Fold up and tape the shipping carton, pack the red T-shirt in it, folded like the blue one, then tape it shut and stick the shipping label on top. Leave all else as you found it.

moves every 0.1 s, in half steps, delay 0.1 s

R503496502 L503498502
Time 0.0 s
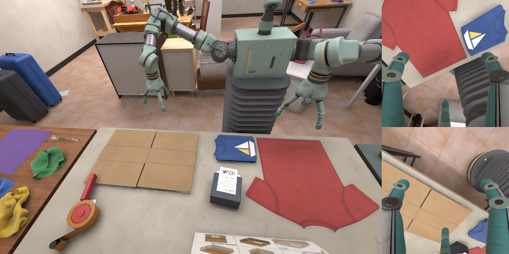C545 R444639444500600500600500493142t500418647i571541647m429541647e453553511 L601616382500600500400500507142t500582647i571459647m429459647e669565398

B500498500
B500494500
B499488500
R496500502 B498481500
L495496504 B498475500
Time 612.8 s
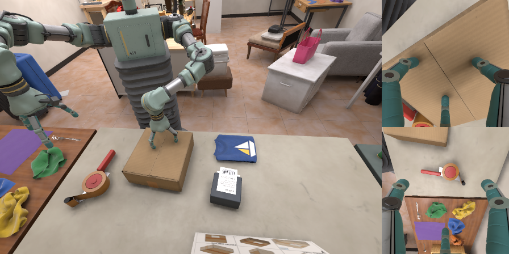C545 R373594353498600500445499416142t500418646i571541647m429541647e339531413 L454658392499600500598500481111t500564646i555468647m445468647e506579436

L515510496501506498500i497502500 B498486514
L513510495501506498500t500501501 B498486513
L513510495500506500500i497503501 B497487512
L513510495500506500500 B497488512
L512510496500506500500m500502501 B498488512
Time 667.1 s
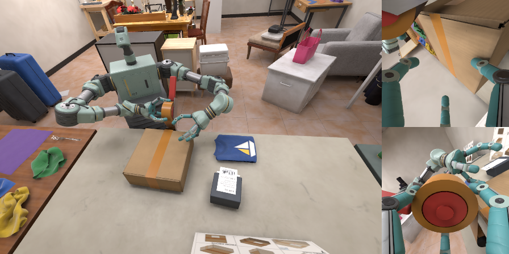C545 R460641426598500480491588453100t500441647i553525647m451527646e353611395 L478645388417545468543589515110t500562646i555468647m445468647e527636475

R500458510494500501500t499533496i472479495m530472491e501454513
R500460507
R501460503497500501500
R500460500
R498462499
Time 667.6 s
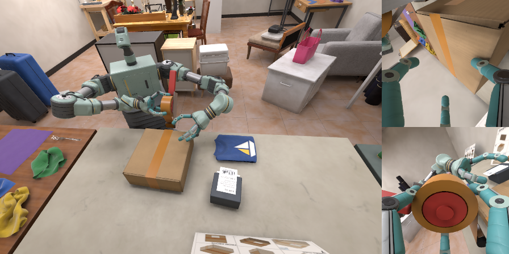C545 R460633427598500480490586451100t500441647i553526647m451527646e353602398 L478645388417545468543589514110t500562646i555468647m445468647e527636475

R498470499498500499500t499533496i472480495m530471491
R498478499
R498486499
hold
hold
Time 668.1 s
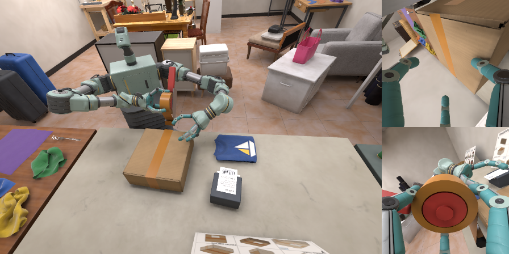C545 R460629427598500480490586450100t500441647i553526647m450526646e351598399 L478645388417545468543589514110t500562646i555468647m445468647e527636475

hold
hold
hold
R497498501
hold
R498498499i472481495m530471491 Lt500518497
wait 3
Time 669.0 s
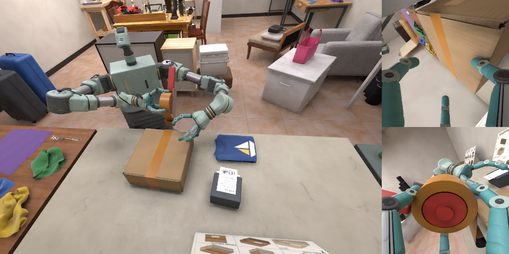C545 R460629426598500481490586450100t500441647i552527647m449526646e351599399 L478645388417545468543589514110t500563646i555468647m445468647e527636475

R497496501 Lt500506500i497502500m504502500
R498494499 Lt500499500i496502500m504503500
R498492496 L499508502t500498500i496502500m504503500
R497490493503500499500 L496502502503500499500t500499500i496502500m504503500
R495488489 L496496502501500498500t500499500i496502500m505502500
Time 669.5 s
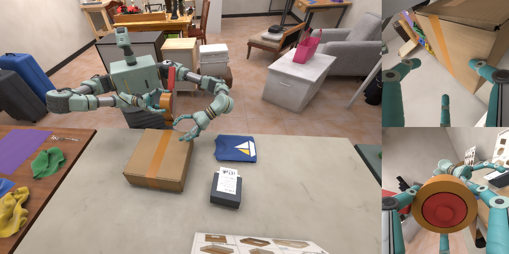C545 R460629426598500480490586450100t500441647i551527647m449526646e351598399 L479646388417545468543589515101t500558646i551470647m449471647e527636475

R493486486504500498500 Li496502500m505502500
R492484483504500498500 L495492504499500497500t500498500i496503500m505502500
R492482480506500499500 L496490502502500497500t500497500i496503500m504503500
R492480476506500499500 L496488502502500497500t500496500i496503500m504503500
R492478473506500499500 L496488502502500497500i496502500m504503500
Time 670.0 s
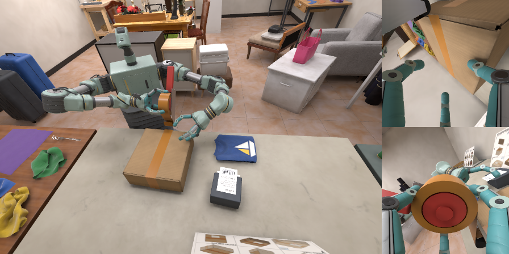C545 R459626421598500481490588453100t500441647i551527647m449526646e345597400 L478645388418547469544588516088t500554647i545474647m456475646e526635474

R491478467507500497500 L496488502501500496500t500497500i495502500m504503500
R490480464508500498500 L496488502501500496500t500496500i495502500m504502500
R488482461508498498500 L496488502501500496500t500495500i496502500m504502500
R487486455509498497500 L496490502502500494500t500495500i496503500m504502500
R487490452509498497500 L496492502502502494500t500495500i496503500m504502500
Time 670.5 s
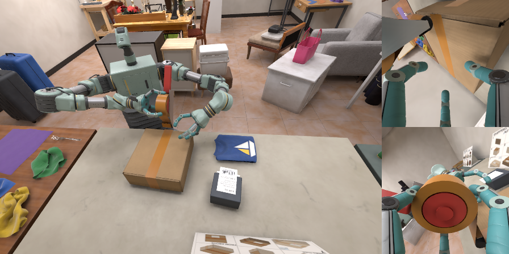C545 R457622413598500481492591458100t500441647i551527647m449526646e337597400 L478643388419550469547587517076t500548647i539477647m462478647e526633474

R487494448511498498500 L497492501502502494500t500495500i496503500m504502500
R487494445511500498500 L497494501503502492500t500495500i496502500m504502500
R486494442514500497500 L496496499504500491500t500495500i495502500m504502500
R486496439514500497500 L492500497505500489500t500495500i495502500m504503500
R486498439514500497500 L487502494503500488500t500495500i496503500m504503500
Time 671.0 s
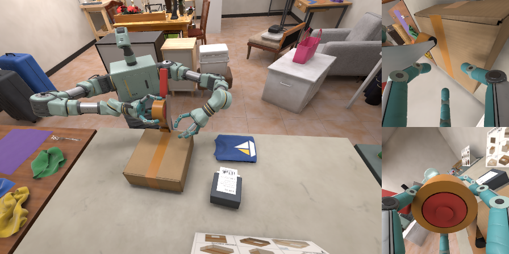C545 R455622401598501482493594467100t500441647i551527647m449526646e330603400 L478643388422555472552583519062t500541647i533481647m467481647e525630472

R486496439512500496500 L483504489505502486500t500495500i496503500m504503500
R486498439512500496500i473479495m532472491 L480506486505502486500t500495500i496503500m504502500
R486496439512500496500 L479508485505502486500t500495500i495502500m504502500
R486498439514500497500 L477510484505500486500t500495500i495502500m504502500
R486496439514500497500 L475512483505500486500t500495500i495502500m504502500
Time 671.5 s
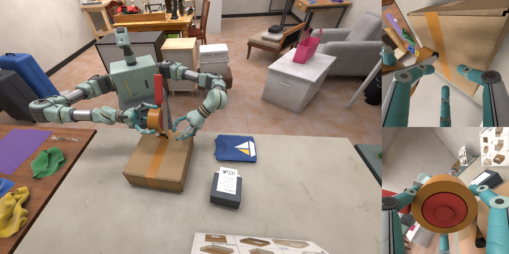C545 R453622387598501482495597476100t500441647i551527647m449526646e325610399 L475645384427564474560577521047t500533647i527484647m473485647e522626467

R486496439514500497500 L475512483503500488500t500495500i496503500m504502500
R485498437514500497500 L477514484503502488500t500495500i496503500m504502500
R485498437512500496500 L480514484505502486500t500495500i496503500m504502500
R487498438512500496500 L481514485505502486500t500495500i495503500m504502500
R487500438512502496500 L482514488505502486500t500495500i495503500m504502500
